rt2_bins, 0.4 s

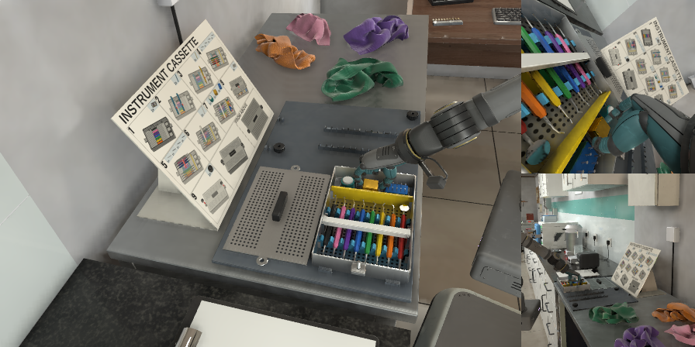R 399 175 35, 15 -16 -98, 94 31 10, 19, tips 13 18 104, 12 62 105, 5 38 52. Base. Camera 189 779 642, 48 -57 -67, -82 -56 -11

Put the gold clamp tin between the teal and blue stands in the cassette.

0 129 127 145 128 128 128 190 128 129 128 128 128 128 128 128 128 128 128 128
